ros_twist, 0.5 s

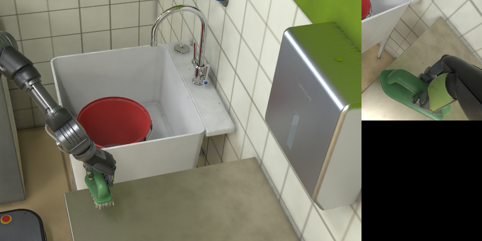R 398 -376 1015, -21 0 -98, 98 2 -21, 12, tips 14 32 113, 24 64 113, 6 57 114, -11 59 111, -28 76 99. Camera 239 -1465 2267, 25 69 -68, 95 -29 6

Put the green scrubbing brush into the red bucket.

twist: {linear: {x: 0.001, y: 0.000, z: 0.091}, angular: {x: 0.00, y: 0.00, z: 0.00}}
gripper: {position: 0.000}
thumb: {thumb_x: 0.001, thumb_y: 0.003, thumb_z: -0.001}
index: {index_x: 0.001, index_y: -0.004, index_z: -0.001}
middle: {middle_x: -0.001, middle_y: -0.004, middle_z: -0.001}
ring: {ring_x: 0.000, ring_y: 0.000, ring_z: 0.000}
little: {little_x: 0.000, little_y: 0.000, little_z: 0.000}
